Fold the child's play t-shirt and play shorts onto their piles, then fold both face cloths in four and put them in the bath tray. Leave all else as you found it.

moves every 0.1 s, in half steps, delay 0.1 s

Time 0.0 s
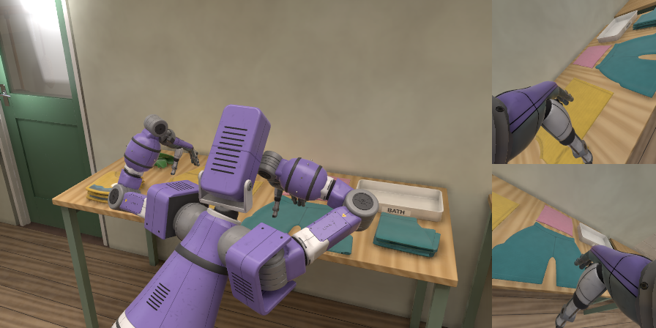C523 R528676563500600500571500570096t515488623i521606624m504606625r487607622e573649509 L436666629500600500429500429096t515512623i521394624m504394625r487393622e385679591

hold
R500496500 L500496500
R500488500e499488498 L499488498e501490502
R499476498e497478497 L499476498e501480502
R499468498e496470495 L500468500e501470502
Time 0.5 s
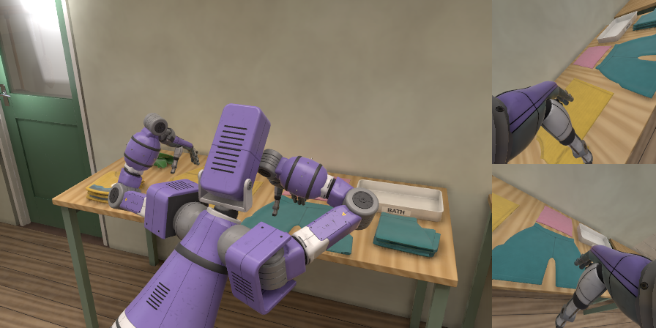C523 R528674563500600500571500570096t515488623i521606624m504606625r487607622e573647508 L436664628500600500429500429096t515512623i521394624m504394625r487393622e385678592

R500460500e495466497 L500460500e501462502
R500450500502500499500e493460495 L500450500502500499500e501454502
R500452500e493458495 L500452500e500454500
R500456500e496460495 L500456500e499456498
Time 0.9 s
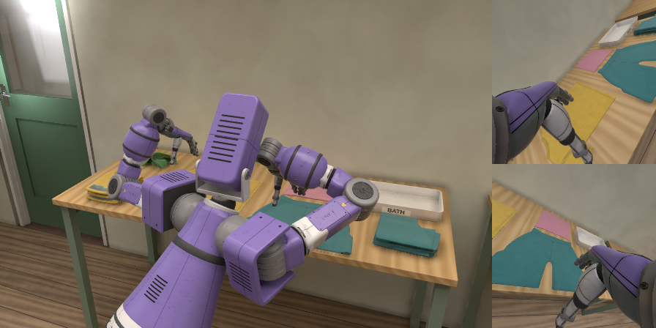C523 R528664563501600501571499570096t515488623i521606624m504606625r487607622e572640507 L436654628501600500429501429096t515512623i521394624m504394625r487393622e385669592

R500454500e496460495 L500456500e497454500
R500462500e496466495 L500462500e499460498
R500460500e495464497 L500460500e500458500
R500460500e496462495 L500458500e499458498
